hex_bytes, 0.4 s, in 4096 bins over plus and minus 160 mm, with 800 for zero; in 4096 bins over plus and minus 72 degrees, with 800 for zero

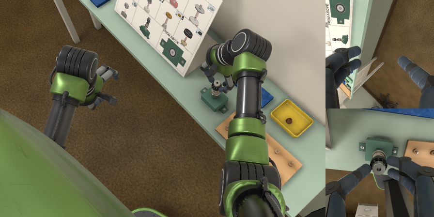R 118 868 513, 2 100 -1, 79 -2 -61, 25, tips 0 -23 145, 12 19 146, -12 20 146. L -213 821 482, 20 82 53, -48 56 -68, 60, tips 0 39 146, 12 -38 146, -12 -38 146. Base. Camera 1867, -5 89 44, 100 6 0

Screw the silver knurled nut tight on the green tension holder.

7EB80080A7FF8082ECDE880086B8038007C67FF8007C880580080080080080080085B800800800800800800800800800800800800
